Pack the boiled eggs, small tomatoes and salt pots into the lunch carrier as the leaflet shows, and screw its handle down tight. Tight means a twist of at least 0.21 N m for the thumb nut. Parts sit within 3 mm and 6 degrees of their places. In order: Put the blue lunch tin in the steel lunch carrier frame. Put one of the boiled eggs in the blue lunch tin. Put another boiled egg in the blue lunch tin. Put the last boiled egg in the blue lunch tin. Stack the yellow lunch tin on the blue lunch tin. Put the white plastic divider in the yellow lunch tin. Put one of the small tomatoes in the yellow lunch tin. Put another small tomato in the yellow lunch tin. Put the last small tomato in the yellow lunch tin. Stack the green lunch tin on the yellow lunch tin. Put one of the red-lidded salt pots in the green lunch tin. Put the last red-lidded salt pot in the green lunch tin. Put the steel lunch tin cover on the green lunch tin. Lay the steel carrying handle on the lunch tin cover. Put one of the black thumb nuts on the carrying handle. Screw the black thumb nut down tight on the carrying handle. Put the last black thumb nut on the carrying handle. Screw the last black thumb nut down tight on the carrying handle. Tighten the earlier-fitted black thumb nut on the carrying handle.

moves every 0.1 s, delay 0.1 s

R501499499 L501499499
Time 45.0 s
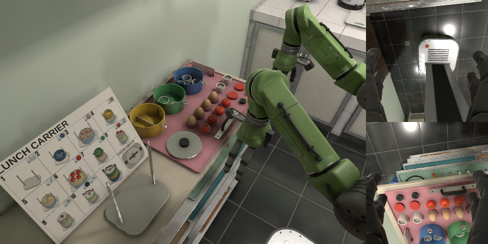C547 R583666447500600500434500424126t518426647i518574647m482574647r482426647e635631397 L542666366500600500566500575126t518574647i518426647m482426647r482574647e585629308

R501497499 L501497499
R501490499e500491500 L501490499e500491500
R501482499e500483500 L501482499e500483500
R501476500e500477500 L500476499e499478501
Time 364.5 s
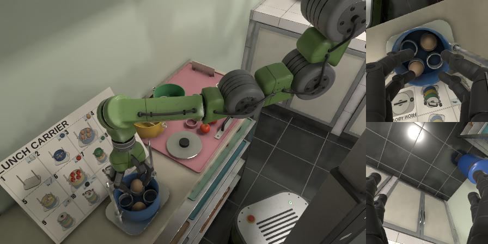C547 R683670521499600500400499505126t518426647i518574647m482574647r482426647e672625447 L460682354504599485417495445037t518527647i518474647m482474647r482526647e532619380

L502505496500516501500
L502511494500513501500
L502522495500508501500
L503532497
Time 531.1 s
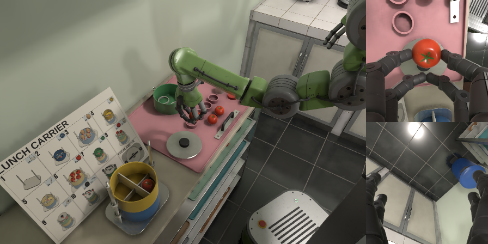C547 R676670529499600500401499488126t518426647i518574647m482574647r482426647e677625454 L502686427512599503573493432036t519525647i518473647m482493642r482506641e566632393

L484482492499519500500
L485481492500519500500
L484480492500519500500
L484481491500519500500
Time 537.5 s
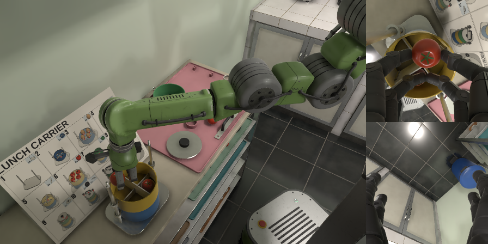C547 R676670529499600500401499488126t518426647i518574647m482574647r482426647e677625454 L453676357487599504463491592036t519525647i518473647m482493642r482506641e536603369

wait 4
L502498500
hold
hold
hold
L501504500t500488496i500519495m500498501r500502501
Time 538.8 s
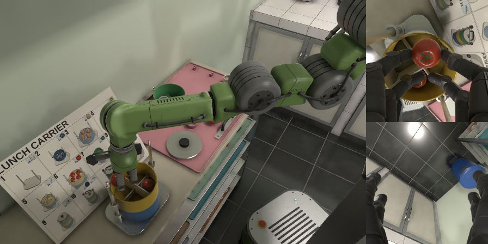C547 R676670529499600500401499488126t518426647i518574647m482574647r482426647e677625454 L453679357487599504463491592037t519525647i518472647m482487644r482511644e536605369

L502504500t500495498i500508498m500494501r500505501
L502505500499500500500i500507499r500504501
L501504499t500495499m500497501r500503501
L501504500i500506499r500503501
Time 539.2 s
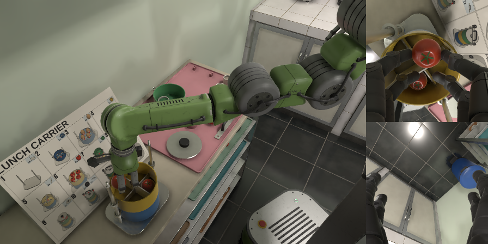C547 R676670529499600500401499488126t518426647i518574647m482574647r482426647e677625454 L453681357488599504463492592038t519526647i518472647m482481645r482517645e536607369

L501504500t500496500m500498501
L501505500t500496499
L501503499
L502502499i500506499
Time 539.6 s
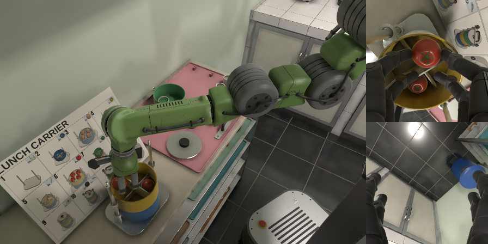C547 R676670529499600500401499488126t518426647i518574647m482574647r482426647e677625454 L453684357488599503463492592038t519526648i518472647m482479646r482519646e536607369

Lm500499500r500501500
Le501519500
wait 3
L501497500
L501496500
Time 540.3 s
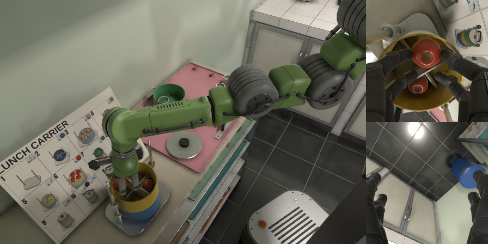C547 R676670529499600500401499488126t518426647i518574647m482574647r482426647e677625454 L453684357487599504463492592038t519526647i518472648m482478646r482520646e536608369

hold
L502498500
hold
hold
L502502499502501501500
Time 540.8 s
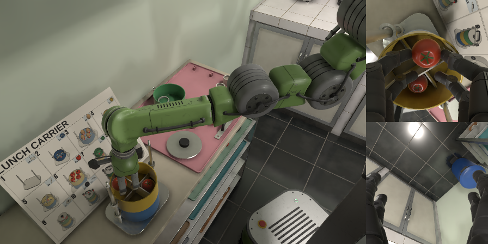C547 R676670529499600500401499488126t518426647i518574647m482574647r482426647e677625454 L453683357487599504463492592038t519526647i518472648m482478646r482520646e536608369

L502505499503501503500e506509497
Re500500501 L503508499e506513498
L503510500501500501500
L501510500
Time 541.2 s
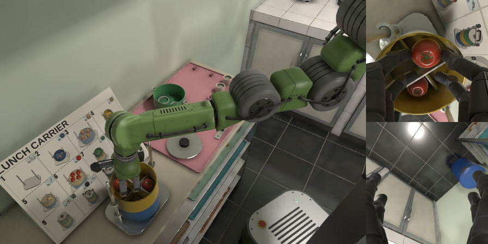C547 R676670529499600500401499488126t518426647i518574647m482574647r482426647e677625454 L453686357485599506464489593038t519526647i518472648m482478646r482520646e537611369

L501510500
L501507500
L502505500
L502503500
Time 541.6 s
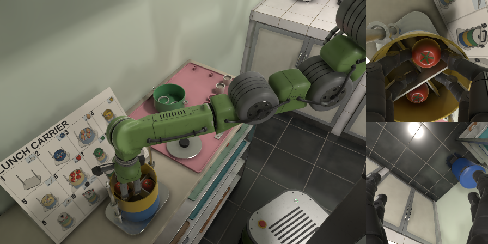C547 R676670529499600500401499488126t518426647i518574647m482574647r482426647e677625454 L453690357485599507464488592038t519526647i518472648m482478646r482520646e537612369

L502502500
hold
hold
L501500499500500501500
L501500498
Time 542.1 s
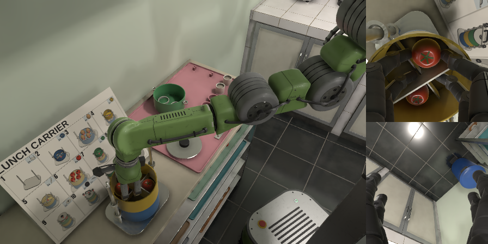C547 R676670529499600500401499488126t518426647i518574647m482574647r482426647e677625454 L453691357485599507464488592038t519526647i518472648m482478646r482520646e537613369

L501500498501500501500
hold
hold
hold
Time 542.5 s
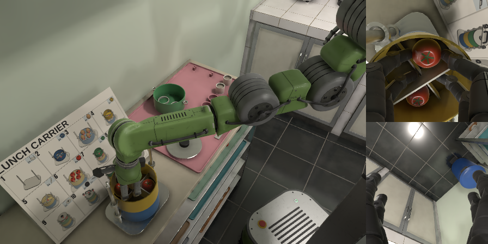C547 R676670529499600500401499488126t518426647i518574647m482574647r482426647e677625454 L453691357484598507464487592038t519526647i518472647m482478646r482520646e537613368

Lt500498499i500503499
Lt500499500i500499500
Lt500501500m500499500r500501500
Lt500501500i500498500m500498500r500502500
Lt500502500i500497500m500497500r500503500
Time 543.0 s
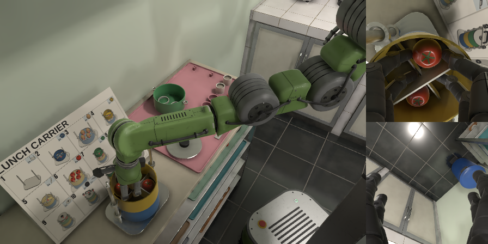C547 R676670529499600500401499488126t518426647i518574647m482574647r482426647e677625454 L453692357484598507464487592040t519528648i518472647m482478646r482521646e537613368

Li500496500m500497500r500503500
Lt500501500i500495501
hold
Li500494501
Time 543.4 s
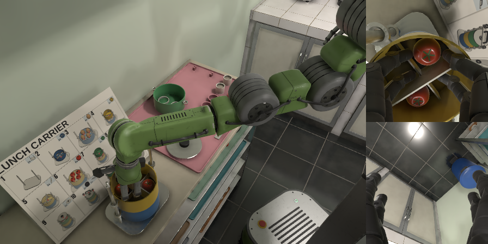C547 R676670529499600500401499488126t518426647i518574647m482574647r482426647e677625454 L453692357484598507464487592042t519529648i518472647m482475646r482523646e537613368

Li500494501
Li500494501
Li500493501
hold
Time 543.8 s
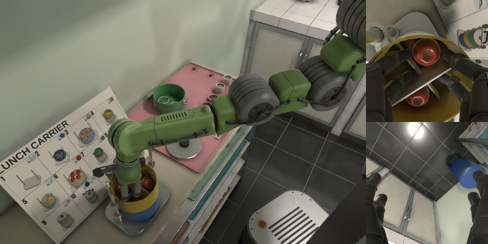C547 R676670529499600500401499488126t518426647i518574647m482574647r482426647e677625454 L453691357484598507464487592043t519530648i518471647m482475646r482524646e537613368

Li500493501
Li500492501
Lt500493499i500504500m500503500r500498500
Li500505500
L502499499i500506499m500503500
Li500502499
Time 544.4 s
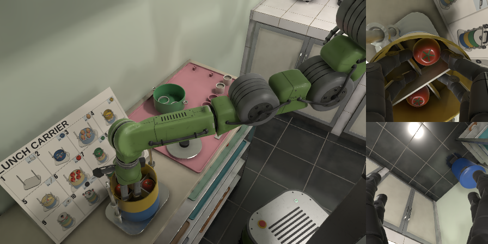C547 R676670529499600500401499488126t518426647i518574647m482574647r482426647e677625454 L453692357484598507464487592036t519525647i518473647m482476646r482523646e537613368

Lt500496499i500505498m500505499r500496499
hold
Lt500496499i500505499r500496499
Lt500496499r500497500
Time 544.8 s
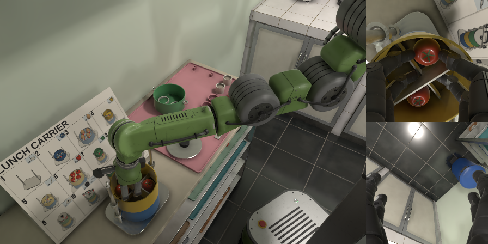C547 R676670529499600500401499488126t518426647i518574647m482574647r482426647e677625454 L453692357484598507464487592031t519523647i518475646m482480646r482520645e537613368

Lm500502500
Li500505499
Li500504500
Lt500498500i500502500m500501500
